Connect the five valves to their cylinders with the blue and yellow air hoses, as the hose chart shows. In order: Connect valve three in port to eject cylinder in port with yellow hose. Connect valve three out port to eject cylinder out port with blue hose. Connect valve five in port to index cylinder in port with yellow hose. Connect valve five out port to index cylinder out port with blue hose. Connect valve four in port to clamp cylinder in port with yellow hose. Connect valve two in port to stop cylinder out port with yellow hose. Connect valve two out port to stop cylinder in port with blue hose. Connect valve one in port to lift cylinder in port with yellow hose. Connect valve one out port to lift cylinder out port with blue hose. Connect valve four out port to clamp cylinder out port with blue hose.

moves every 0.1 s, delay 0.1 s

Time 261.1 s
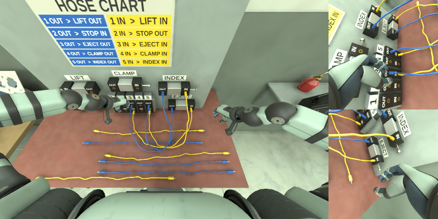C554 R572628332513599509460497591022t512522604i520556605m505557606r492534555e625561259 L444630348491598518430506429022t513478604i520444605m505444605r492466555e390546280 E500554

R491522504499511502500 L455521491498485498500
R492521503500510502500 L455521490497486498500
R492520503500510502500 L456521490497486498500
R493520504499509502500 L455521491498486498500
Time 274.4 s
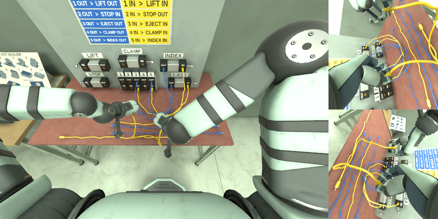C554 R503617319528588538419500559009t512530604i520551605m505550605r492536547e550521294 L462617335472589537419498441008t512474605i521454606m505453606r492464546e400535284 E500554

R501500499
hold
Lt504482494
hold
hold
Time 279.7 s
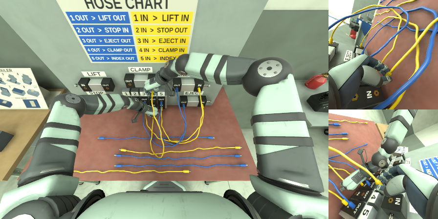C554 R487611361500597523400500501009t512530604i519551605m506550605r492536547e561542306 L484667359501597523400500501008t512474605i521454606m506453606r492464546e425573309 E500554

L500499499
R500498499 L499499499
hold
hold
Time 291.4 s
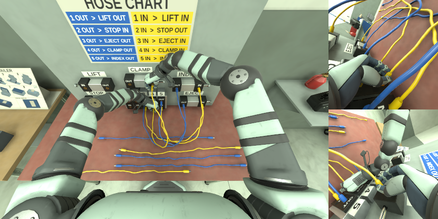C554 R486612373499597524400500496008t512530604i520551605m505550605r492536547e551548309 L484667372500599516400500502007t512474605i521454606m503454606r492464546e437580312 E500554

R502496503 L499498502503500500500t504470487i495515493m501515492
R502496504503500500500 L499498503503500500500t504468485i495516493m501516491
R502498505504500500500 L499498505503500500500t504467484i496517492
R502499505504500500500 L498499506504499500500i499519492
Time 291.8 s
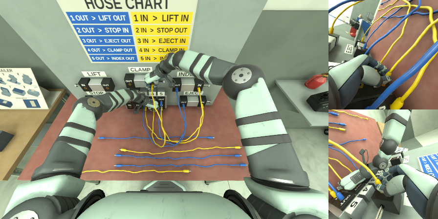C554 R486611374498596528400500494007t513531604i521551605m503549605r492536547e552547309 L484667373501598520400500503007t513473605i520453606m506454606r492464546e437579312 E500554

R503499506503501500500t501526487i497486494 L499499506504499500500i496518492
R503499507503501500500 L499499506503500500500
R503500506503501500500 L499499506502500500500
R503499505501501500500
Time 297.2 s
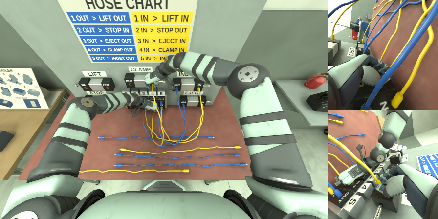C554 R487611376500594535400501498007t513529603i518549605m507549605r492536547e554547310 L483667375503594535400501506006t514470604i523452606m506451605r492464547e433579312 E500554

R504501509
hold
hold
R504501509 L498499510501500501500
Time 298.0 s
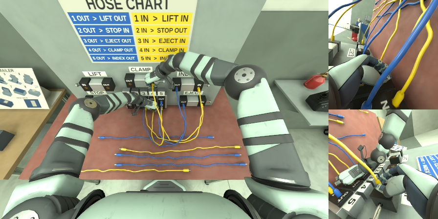C554 R487611377500594535400501497007t514529603i520549605m507548605r492536547e553548311 L483667376504594534400501509006t515470604i523452606m507451605r492464546e434580314 E500554

R505502513 L496500514501499500500
Rt503532482i494483492
hold
R505502512 L497500510501499501500
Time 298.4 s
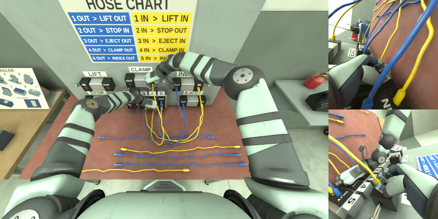C554 R486611378499594535400501497007t516530603i524549605m507549605r492536547e553548311 L483667377504594534400501509006t515470604i523451606m507450605r492464546e435581314 E500554

hold
hold
R505502512 L497500507
R504502513 L498500504
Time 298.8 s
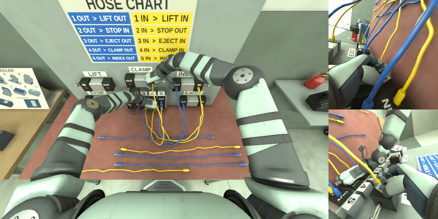C554 R486611378499594535400501496007t517530603i524549605m507549605r492536547e553548311 L483667377504594534400501509006t515469604i523451606m507450605r492464546e435581313 E500554

R505502513 L499500502
R505502512 L499500500
L500500499
R506503512 L500500499
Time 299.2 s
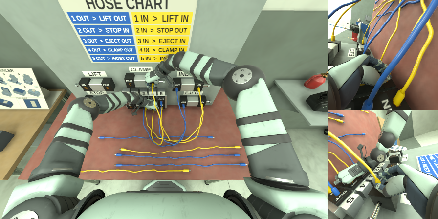C554 R486611378499594535400501496007t517530603i524549605m507549605r491536546e552548311 L483667376503593535400500509006t514470604i522452606m506450606r492464546e433579313 E500554

hold
hold
R505501507 Lt505464479i493522490m497521489
R504500502
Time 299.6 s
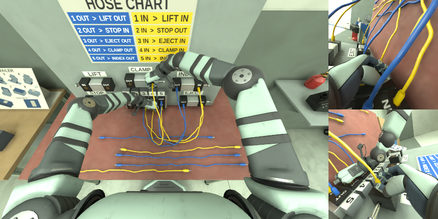C554 R486611378499593536400501496007t517530603i524549605m507549605r492536546e553548310 L483667376503593536400500508006t513470604i522452606m506451606r492464546e433579313 E500554

R503499497
R502498494
R502498493
R501498492
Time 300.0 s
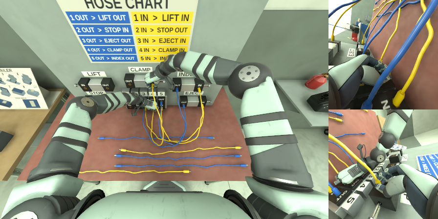C554 R487611375500593536400501498006t515530603i523549605m507549605r492536547e555546308 L483667374504594535400501509006t513470604i521452607m506451606r492464546e433578311 E500554

hold
Rt504534481i493481491m497480489
hold
hold
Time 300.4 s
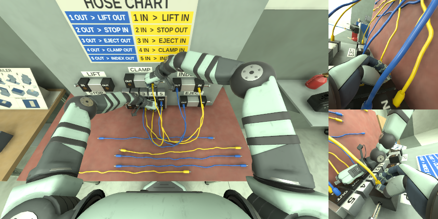C555 R487610374500593536400501498006t512530603i522548605m506549605r492536547e556545307 L483667373504594535400501509006t513470604i521452607m506451606r492464546e432577310 E500554

R501499498500500500500
hold
Li494523489m497521488
hold
R501499498
hold
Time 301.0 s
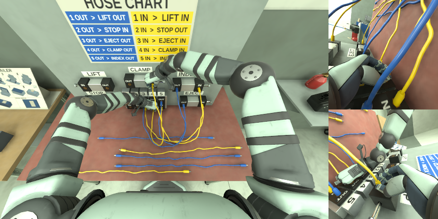C554 R486610375500593536400501498006t513530603i522548605m505549605r492536547e555545307 L483667374504594535400500509006t513470604i521452607m506451606r492464546e432578310 E500554

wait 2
Rt505533482i495481492m498481490
R501499497t502517494i497491497m499490496
R501499495t500499500i501500500m499500500
R501499495499500500500i502500499m500500499
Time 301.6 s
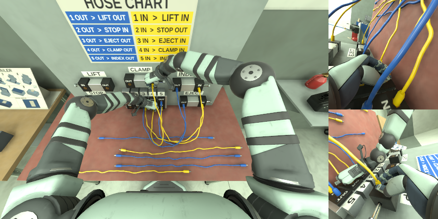C554 R486610374500593536400501498007t512529604i520549606m505549606r492536547e555545307 L483667374504594535400500509006t513470604i521452607m506451606r492464546e432578310 E500554

R501499495i501500499m500500499
Rt501500499i501501499m500500499
Rt501499500i500502500m500501500
Rt501495500i500505500m500505499r500500501
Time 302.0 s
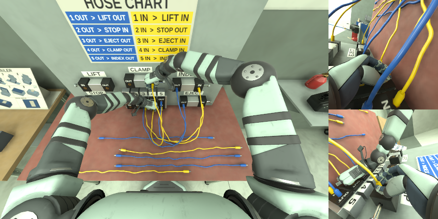C554 R486610373500594535400501498010t512528603i522550605m505551606r492536547e556545307 L483667374503594535400500509006t513470604i521452607m506451606r492464546e432578311 E500554

Ri499505500m500506499r500499504
Rt500497501m500504500r500498505
Ri499501500m500501500r500498505
Rm500499500r500499504
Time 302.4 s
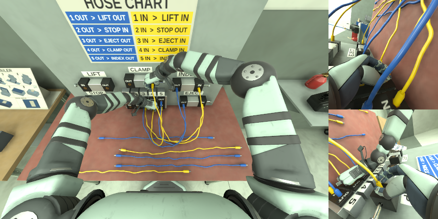C554 R487610373500594535400501498020t513523604i521555605m505556605r492534551e556545308 L483667374503594535400500509006t513470604i521452607m506451606r492464546e432578311 E500554

R500500498500501501500r500500503
R499501498r500500502
R499502498499502500500
Rr500500501
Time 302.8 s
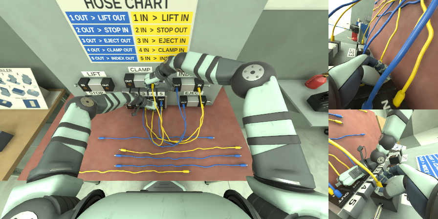C554 R486611373500594535400500499019t513523604i520555605m505555605r492534555e556545308 L483667374503594535400500509006t513470604i521452607m506451606r492464546e432578311 E500554

R500501498500501500500
hold
hold
Rt500499500i500501500m500501500 Lt505463479
Lt504467483i495519491m498518490r500500501
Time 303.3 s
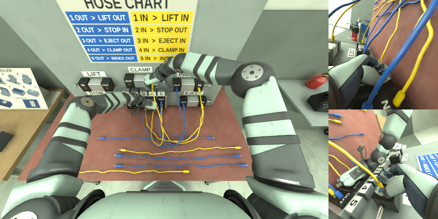C554 R486611373500594535400500501020t513523605i520556605m505556605r492534555e556545308 L483667374503594535400500509006t513470604i521452607m506451606r492464547e432578311 E500554

Lt501483493i498506497m499507495r500501504
Lt500501499i499496498m499496498r500501504
Lt500507500i500492499m500493499r500503506
Lt499508501i500493499m500494500r500501506
Lt499507501i500495500
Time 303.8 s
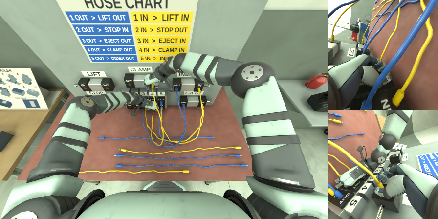C554 R486611373500594535400500501021t513523605i520556605m505556605r492534555e556545307 L483667374503594535400500508018t513476604i520445605m505445605r492467553e432578310 E500554

Lt500503500i500499500m500499500
Lt500500499
Lt500499500
R501498498 L500498498
R501494496 L500494496
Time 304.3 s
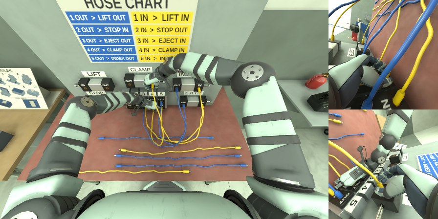C554 R486611373500594535400500501021t513523605i520556605m505556605r492534555e556545308 L483667374503594535400500508021t513478604i520444605m505444605r492466556e432578311 E500554

R500489494 L500490493
R500484488 L500484487
R501479480 L500479480
R510482480500502501500 L498478478500496499500
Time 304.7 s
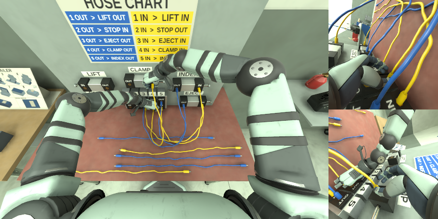C555 R486605368500594535400500501021t513523605i520556605m505556605r492534555e559540305 L483660369503594535400500508021t513477605i520444605m505444605r492466556e427570309 E500554

R523491485499506501500 L495482478499491499500
R534496488498509501500 L494484478498487498500
R540498488498511502500 L493483477497484498500
R539498488498512502500e536499489 L493483477497483498500
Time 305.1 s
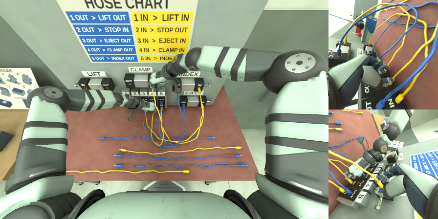C554 R497602363502594533401498511021t513523605i520556605m505556605r492534555e569536302 L480654361500594534400503492021t513477605i520444605m505444605r492466556e419563307 E500554

R535497489498514502500e531500489 L493484478497483497500
R528497491498516502500e523499490 L494487482497484497500
R522498493498517502500 L495489486498485498500
R517499495498517502500 L496492489498485498500e493497495
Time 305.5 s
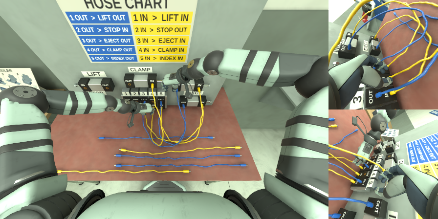C554 R511601359506595529406495534021t513523605i520556605m505556605r492534555e583535297 L477647352496596529406505467021t513477605i520444605m505444605r492466556e410557302 E500554

R513499496498517502500 L497494492497486498500e495501497
R510499496497518502500 L498495494497487498500
R509499497497518503500 L498496494498488499500
R508499497498516502500 L499496494499489499500
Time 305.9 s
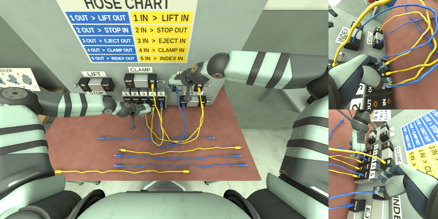C554 R517601357510597523421494561021t513523605i520556605m505556605r492534555e586533294 L475645349492597523416506446021t513477605i520444605m505444605r492466556e407556299 E500554

R508498497499515502500 L499496494499489498500
R506499497499513502500 L499496495498491499500
R505499498499510501500 L499497497499494499500
R503499498499505500500 L500498498500496499500
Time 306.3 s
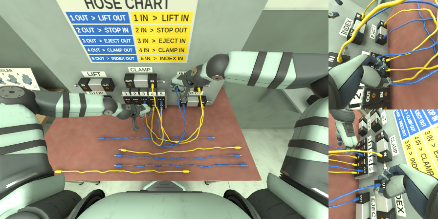C554 R520601357511598519433493574021t513523605i520556605m505556605r492534555e586532293 L475644347491598520424506436021t513477605i520444605m505444605r492466556e407555299 E500554

hold
R500500499500500500500
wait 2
R500499498
B499501500
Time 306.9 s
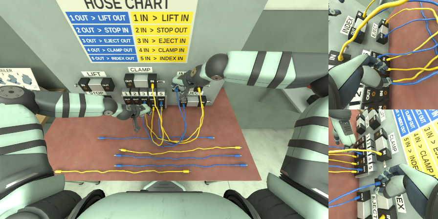C554 R520601357511598518436493576021t513523605i520556605m505556605r492534555e585531293 L475644347491598520426507434021t513477605i520444605m505444605r492466556e407555299 E500554

B491506500
B478513500
L497498496500500500500 B468519500
B466521500
